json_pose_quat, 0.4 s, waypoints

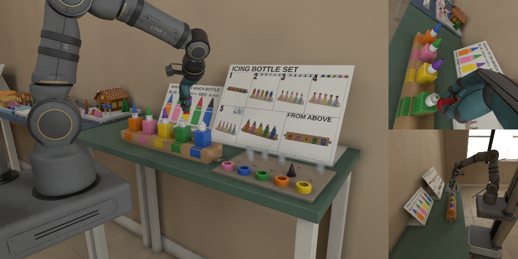R 443 14 151, 0 0 -100, 45 90 0, 7, tips 12 29 104, 20 49 105, 5 49 105. Base. Camera -97 -661 329, 62 74 -28, 76 -65 -4
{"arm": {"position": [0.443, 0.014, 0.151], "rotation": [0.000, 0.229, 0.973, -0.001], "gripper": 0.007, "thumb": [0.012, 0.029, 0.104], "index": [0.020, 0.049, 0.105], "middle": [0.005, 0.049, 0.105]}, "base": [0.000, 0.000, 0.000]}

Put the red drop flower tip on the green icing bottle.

{"arm": {"position": [0.437, 0.033, 0.145], "rotation": [-0.002, 0.215, 0.977, 0.001], "gripper": 0.000, "thumb": [0.014, 0.038, 0.102], "index": [0.019, 0.045, 0.104], "middle": [0.005, 0.043, 0.103]}}
